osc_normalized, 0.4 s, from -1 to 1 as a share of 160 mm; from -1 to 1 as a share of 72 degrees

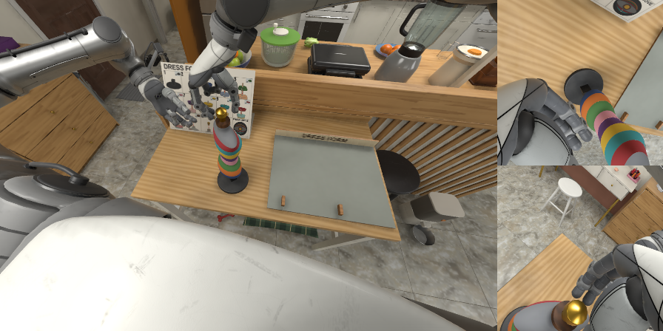R 409 187 376, 5 -20 -98, -26 94 -21, 45, tips 14 20 134, 25 81 136, 6 81 135, -11 44 71. L 431 314 300, -35 -93 -10, -7 -8 99, 27, tips 14 -24 135, 25 -68 137, 7 -66 137, -11 -43 72. Base. Camera 120 24 656, 49 16 -86, 31 -95 0

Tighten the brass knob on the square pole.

[0.004, 0.004, 0.003, 0.009, 0.003, 0.650, 0.12, 0.000, 0.000, 0.000, 0.000, 0.000, 0.000, 0.000, 0.000, 0.000, 0.000, 0.000, 0.000, 0.000, 0.001, 0.000, 0.000, 0.000, 0.000, 0.48, 0.000, 0.000, 0.000, 0.000, 0.000, 0.000, 0.000, 0.000, 0.000, 0.000, 0.000, 0.000, 0.000, 0.000, 0.000]
